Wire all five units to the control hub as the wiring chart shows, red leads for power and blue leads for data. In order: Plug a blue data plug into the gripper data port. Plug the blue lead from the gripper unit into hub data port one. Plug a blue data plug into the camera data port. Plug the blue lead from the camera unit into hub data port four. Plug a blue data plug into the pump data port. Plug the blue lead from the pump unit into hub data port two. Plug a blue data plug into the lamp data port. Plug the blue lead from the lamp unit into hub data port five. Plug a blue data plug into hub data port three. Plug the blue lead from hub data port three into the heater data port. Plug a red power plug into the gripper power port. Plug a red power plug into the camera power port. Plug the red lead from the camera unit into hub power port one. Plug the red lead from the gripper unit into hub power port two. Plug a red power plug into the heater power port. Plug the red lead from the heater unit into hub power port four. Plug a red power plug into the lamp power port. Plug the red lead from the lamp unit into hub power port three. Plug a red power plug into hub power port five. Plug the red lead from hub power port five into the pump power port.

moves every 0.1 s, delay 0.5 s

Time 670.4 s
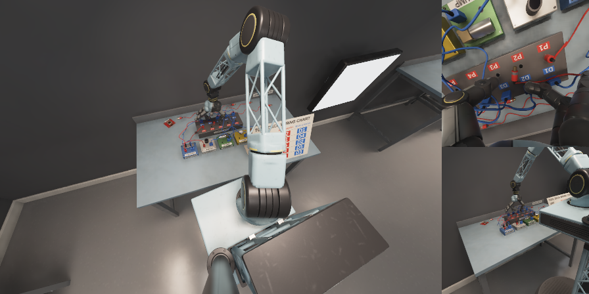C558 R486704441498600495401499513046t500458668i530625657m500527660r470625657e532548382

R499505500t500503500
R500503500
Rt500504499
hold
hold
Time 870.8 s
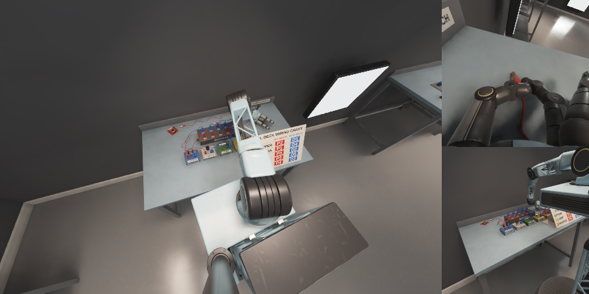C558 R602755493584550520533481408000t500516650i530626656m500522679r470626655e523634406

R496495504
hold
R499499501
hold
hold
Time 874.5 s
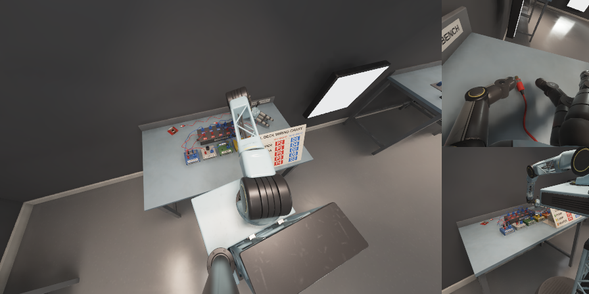C558 R600750496584550520533481408044t500485674i530624657m500552678r470625657e523630406

R498498505499500498500m500488500
R499501505498500498500t500503499m500496499
R499502505t500512496i500497503m500485495r500497502
R499502504499499499500t500500501i500500499m500498500r500500499
R499501503t500502500i500500499m500496500r500500499
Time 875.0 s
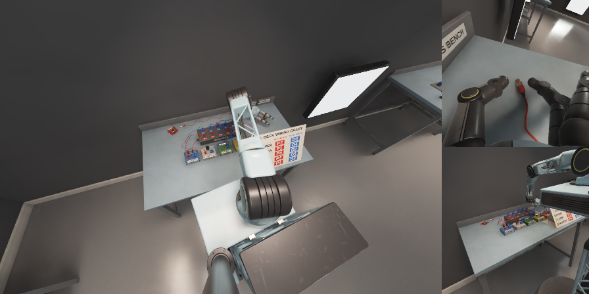C558 R600748498585549520534479408039t500474676i530625657m500536678r470625657e523630406

Rt500494502i500502498m500503503r500503498
R500500501
Rm500501501
Rr500499501
Rt500511500i500501499m500510500r500501499
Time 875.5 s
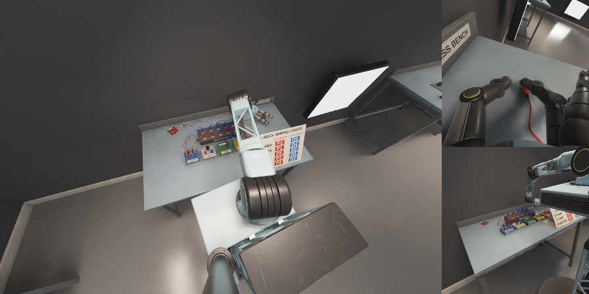C558 R599748500586548519534476409017t500480674i530623659m500520676r470622659e524634406

Rt500526490m500513501
Rt500526489m500513501
Rt500525487m500513501
Rt500517491m500513500
Rt500511494m500512499
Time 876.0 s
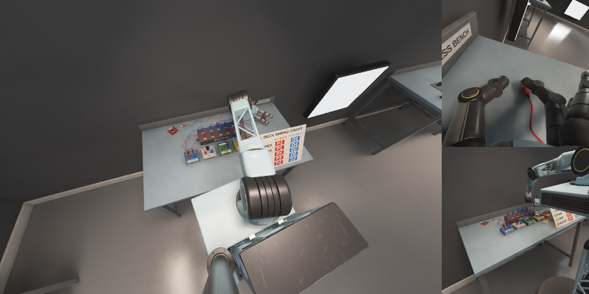C558 R599748501586547519534476409026t500475676i530625656m500524678r470625657e524634406

Rm500512499
Rm500509499
hold
hold
hold
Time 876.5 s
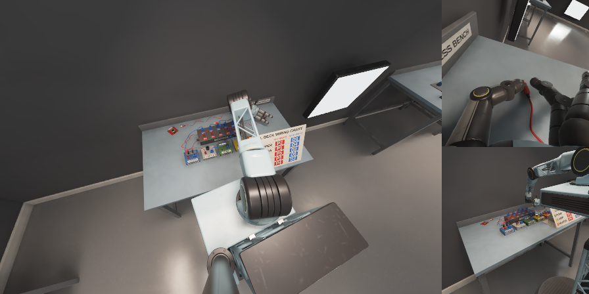C558 R599748501586547519534476409014t500506663i530626655m500543679r470625657e524634406

R500502499
R501504499499500499500
R502507498
R502509498499500499500
R503510497
R503511497499501499500
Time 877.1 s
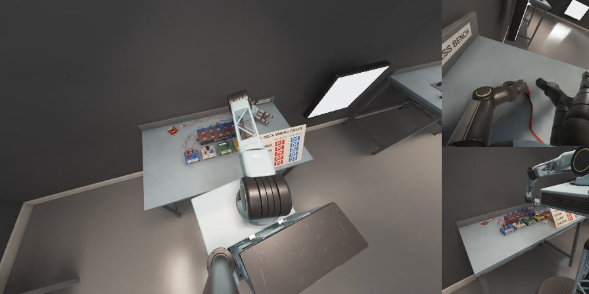C558 R599748501586547519534476409021t500510661i530626655m500554678r470625657e524634406

R503511497
R502511498500500499500
R501507499
R500506498
hold
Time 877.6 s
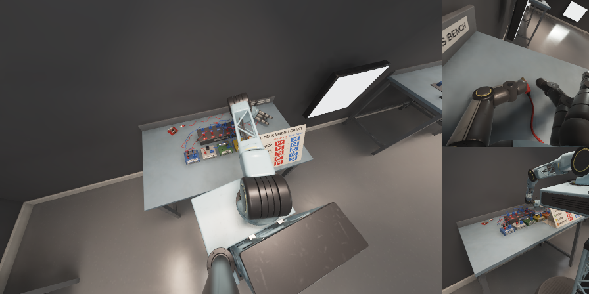C558 R600752500587547519533474409020t500510661i530626655m500554678r470625657e525639406

R500501500
hold
hold
hold
R499500500
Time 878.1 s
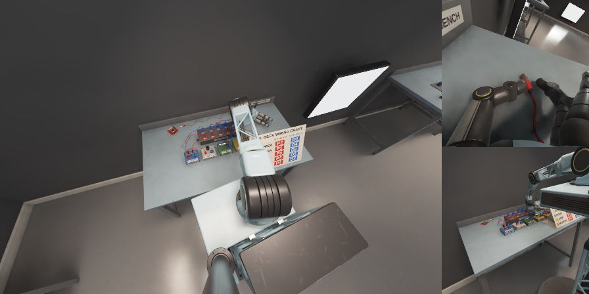C558 R601756499587545518532473409020t500510661i530626655m500554678r470625657e526644405

R499501500
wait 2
Rt500499502m500489500
Rt500497504m500488501
Rt500496505m500489501
Rt500495506m500489501
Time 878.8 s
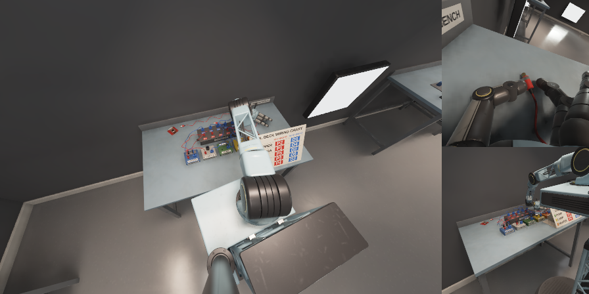C558 R600757499587545518533473409020t500510661i530626655m500554678r470625657e526645405

Rt500494506m500489501
R501502500m500489500
Rt500494504m500487499
Rt500495503
Rt500495501m500489499
Rt500497500
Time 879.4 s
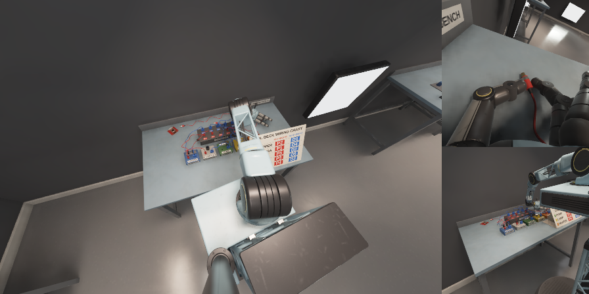C558 R600757499587545518533473409011t500509663i530626655m500543679r470625657e526645405

Rt500498498
Rt500501498
Rt500503498
Rt500505498
Rt500507498
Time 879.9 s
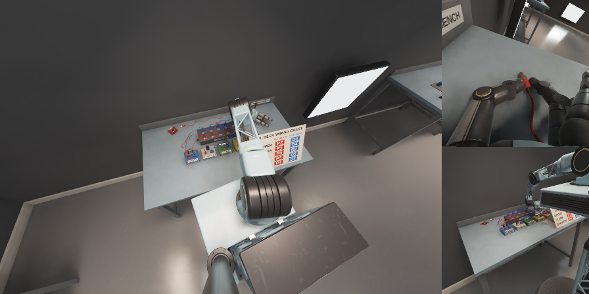C558 R601756499587545518532473409008t500507665i530626655m500538681r470625657e526644405

Rt500508499
hold
R500501499t500506499
R500500499t500504499
R500499499t500501499
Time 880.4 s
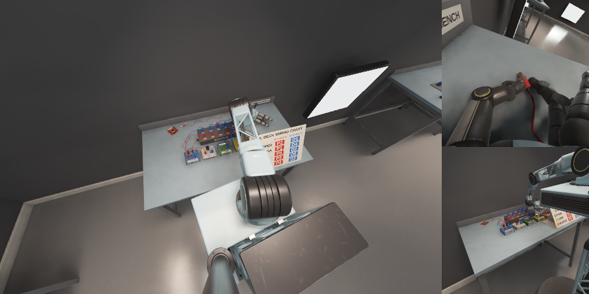C558 R601757499587545518533473409006t500507663i530626655m500537681r470625657e526645405

R500497499
R500496500
R500495500
R501496499
R501497500
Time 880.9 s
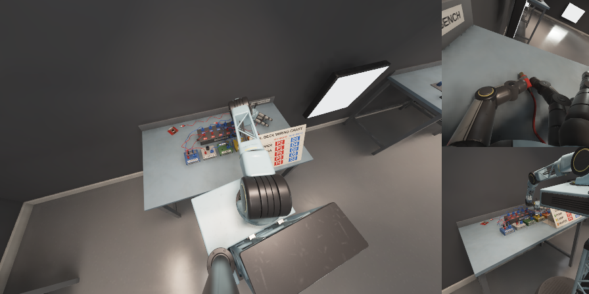C558 R600756499587545518533473409006t500511665i530626655m500540681r470625657e526644405

R500498500
hold
hold
R503498504500499500500
R506495508500498500500e502501500
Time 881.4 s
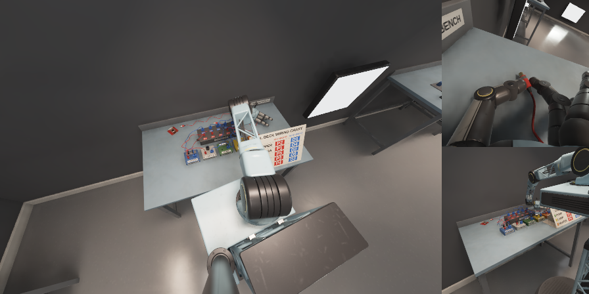C558 R601755499587545518533473409006t500509665i530626655m500539681r470625657e526642405

R509492513500497500500
R511491516500496500500
R513490517500496500500
R515487518500495500500
R516485516500496500500
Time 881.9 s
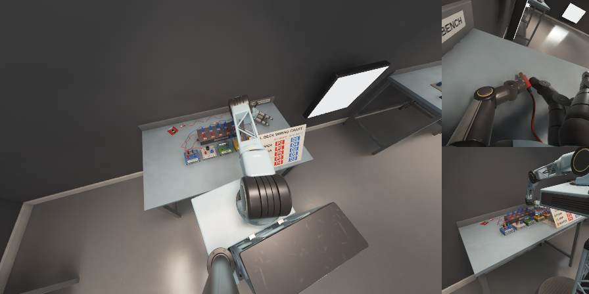C558 R601754499587545518533473410006t500509665i530626655m500539681r470625657e526641405

R516484514500496501500
R516482512499497501500
R518480510499498501500
R518480509500498501500
R518480507500498501500
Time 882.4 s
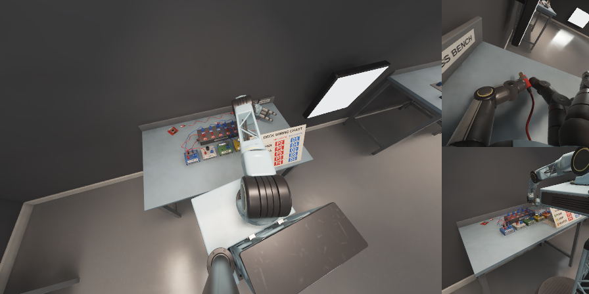C558 R607749508586545524539473412006t500509665i530626655m500539681r470625657e531642405

R518479507499498501500e508486501
R518480508499498500500
R518480509499498500500
R518481507499498501500
R517477507499498501500
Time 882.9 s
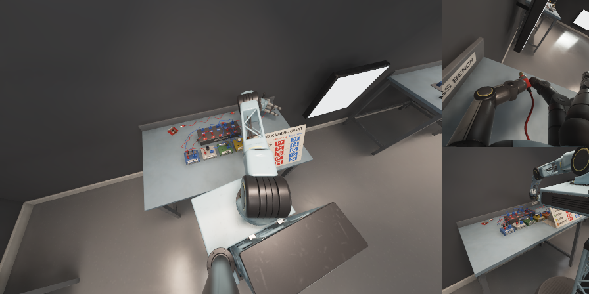C558 R617739514584547528544472414006t500509665i530626655m500539681r470625657e538636406

R515478506499498501500
R515478504499498501500
R514476502499498501500
R512475500498498501500
R511474499498498501500
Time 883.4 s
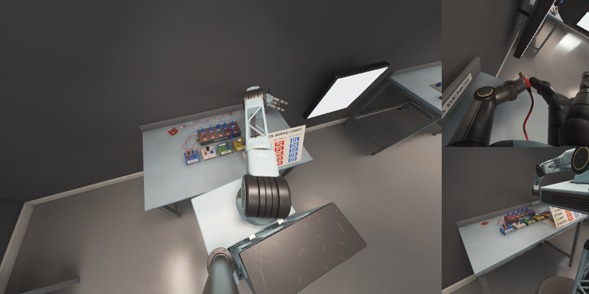C558 R627730519582549530547471417006t500509665i530626655m500539681r470625657e543631406

R512474498498498502500
R511474498498498502500
R511473498498498501500
R510474498498498501500
R510476498498498502500e507479495
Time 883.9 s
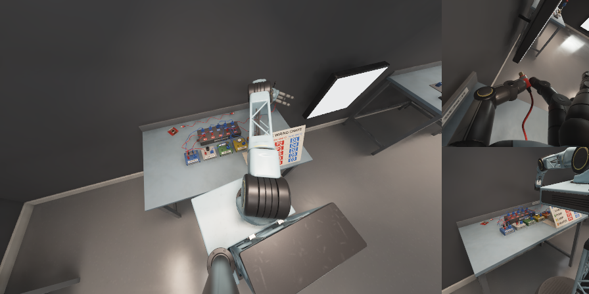C558 R634717520580551531551470419006t500509665i530626655m500539681r470625657e549620406

R510478498498498502500
R508482498
R505484500499499500500
R503494499
hold
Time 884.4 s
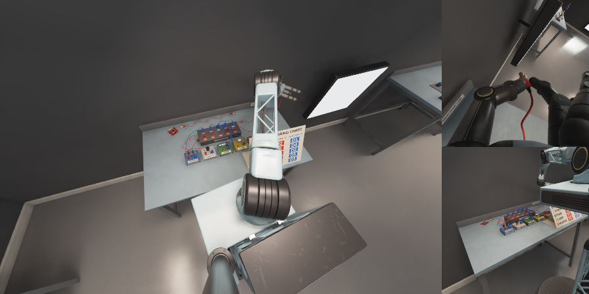C558 R640704519578554533555468422006t500509665i530626655m500539681r470625657e553606404

hold
hold
hold
R495500496498498499500
R490500492496496498500
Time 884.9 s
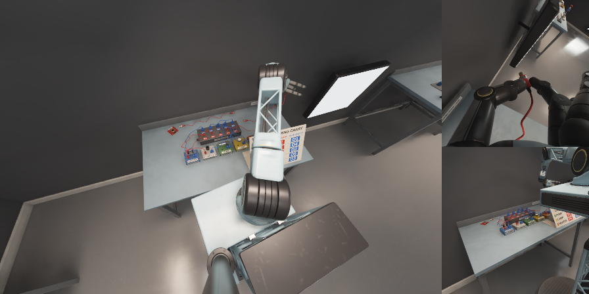C558 R643694519576555533557467424006t500509665i530626655m500539681r470625657e556597402

R485499488494494497500
R481499485493492497500
R478500484491491496500
R477500482490490495500
R475501482490490495500
R475500482490490495500e473482496
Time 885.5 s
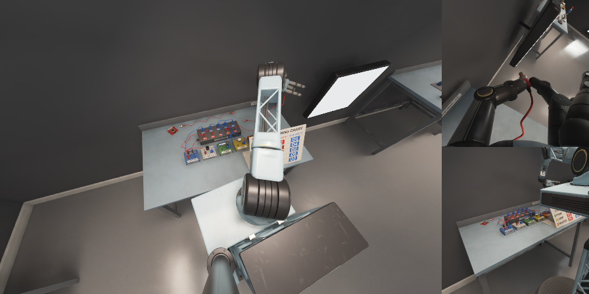C558 R641695517576555534558464427006t500509665i530626655m500539681r470625657e554594402

R475500482490490495500
R476499482490490495500
R477500481490490495500
R477500482490490495500
R476501482490491495500
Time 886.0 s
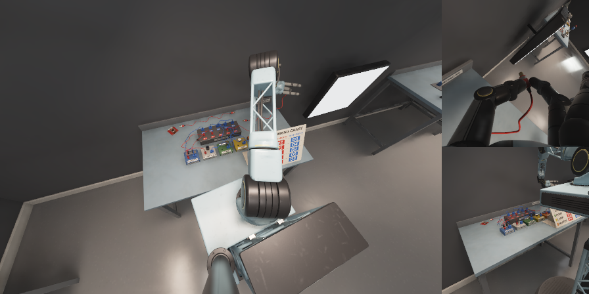C558 R631695510574555538566451443006t500509665i530626655m500539681r470625657e543583400

R476501482490491496500
R476501482490490496500
R477501481490490495500
R476500482490490495500e478489492
R476500482490490495500
